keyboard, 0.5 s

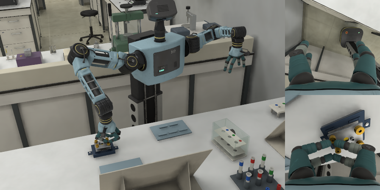R -204 936 1242, 2 99 13, -100 0 10, 5, tips 19 -10 109, 19 11 110, -19 6 107, -19 -6 108. L 536 777 1733, 0 100 0, -81 0 -59, 112, tips 19 66 131, 19 -66 131, -19 -66 131, -19 66 131. Base. Camera 988, -2 48 88, 100 4 0

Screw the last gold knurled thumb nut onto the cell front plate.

R> d13 s15 e57 x5
